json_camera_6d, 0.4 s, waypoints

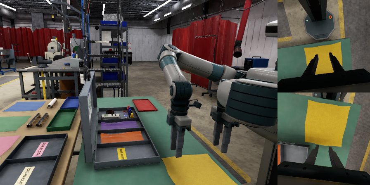R 155 243 765, -3 97 25, 20 25 -95, 44. L 355 234 799, -2 97 25, 19 25 -95, 48. Base. Camera 537, 2 -97 -24
{"right": {"position": [0.155, 0.243, 0.765], "rotation": [0.980, -0.024, 0.196, 0.196, 0.247, -0.949], "gripper": 0.044}, "left": {"position": [0.355, 0.234, 0.799], "rotation": [0.982, -0.026, 0.186, 0.187, 0.245, -0.951], "gripper": 0.048}, "base": [0.000, 0.000, 0.000]}

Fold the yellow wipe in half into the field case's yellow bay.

{"right": {"position": [0.154, 0.242, 0.769], "rotation": [0.980, -0.025, 0.196, 0.196, 0.241, -0.951], "gripper": 0.044}, "left": {"position": [0.353, 0.233, 0.803], "rotation": [0.982, -0.026, 0.186, 0.187, 0.240, -0.953], "gripper": 0.048}, "base": [0.000, -0.002, -0.001]}
